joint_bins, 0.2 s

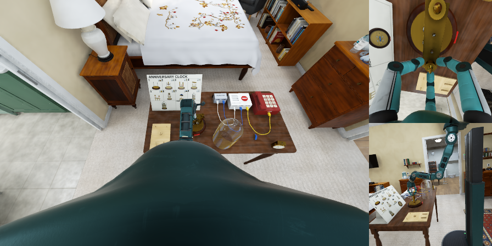R joints 5 17 86 -9 -64 -167, 542 -60 156, 0 -1 -100, -95 30 0, 31, tips 0 -24 153, 20 12 153, -21 12 153. Torso joints 821. Base. Head -3 62. Camera 94 -4 917, 46 -2 -89, -5 -100 0

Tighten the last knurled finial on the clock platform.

128 128 128 127 128 130 50 128 130 128 126 127 128 130 127 128 128 128 128 128 128 128
